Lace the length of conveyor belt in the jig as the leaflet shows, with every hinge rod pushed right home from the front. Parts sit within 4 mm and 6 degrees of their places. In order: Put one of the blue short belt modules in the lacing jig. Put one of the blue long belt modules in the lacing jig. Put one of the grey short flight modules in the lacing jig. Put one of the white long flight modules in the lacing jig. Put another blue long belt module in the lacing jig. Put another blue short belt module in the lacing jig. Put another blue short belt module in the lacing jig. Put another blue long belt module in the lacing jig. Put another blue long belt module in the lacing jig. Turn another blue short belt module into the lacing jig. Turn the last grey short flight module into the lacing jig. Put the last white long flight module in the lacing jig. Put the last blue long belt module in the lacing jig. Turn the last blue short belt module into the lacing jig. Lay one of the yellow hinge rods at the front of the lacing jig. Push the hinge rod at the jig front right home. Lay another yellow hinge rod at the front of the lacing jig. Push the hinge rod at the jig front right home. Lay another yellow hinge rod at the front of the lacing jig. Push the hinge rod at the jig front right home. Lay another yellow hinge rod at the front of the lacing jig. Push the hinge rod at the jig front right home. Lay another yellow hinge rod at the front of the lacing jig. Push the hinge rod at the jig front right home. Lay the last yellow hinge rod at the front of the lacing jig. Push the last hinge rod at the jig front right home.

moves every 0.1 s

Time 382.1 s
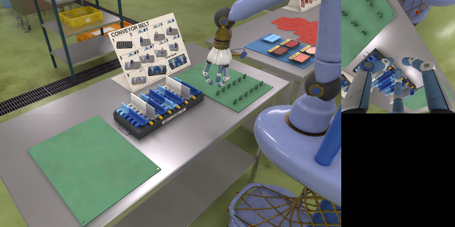C539 R548635479500600503453502412023t500480646i517509646m484510646e615542453

R502489500499500499500t500489500i510506500m490506500
R501494500t500485500i514508500m486508500
Rt500483500i515509500m484509500
Rt500483500i516509500m484509500
Rt500488500i512507500m488507500
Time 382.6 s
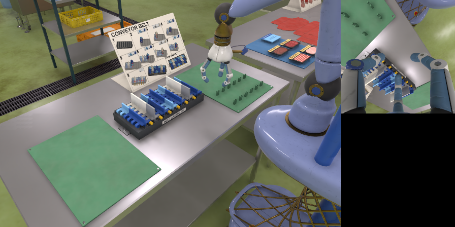C539 R548633479501600502453502412065t500459647i534520646m465520647e616542452

Rt500493500m493504500
hold
hold
hold
hold
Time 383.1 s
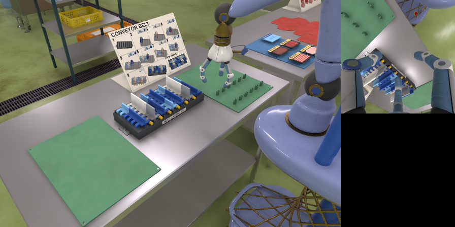C539 R548633479501600502453502412080t500452647i541524646m459524646e616542452

hold
hold
hold
hold
hold
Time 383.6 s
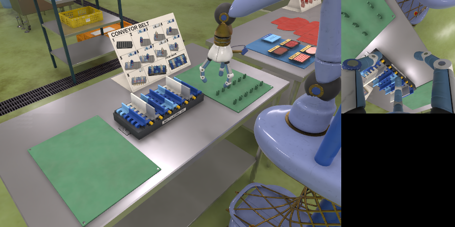C539 R548633479501600502453502412080t500452647i541524646m459524646e616542452

done
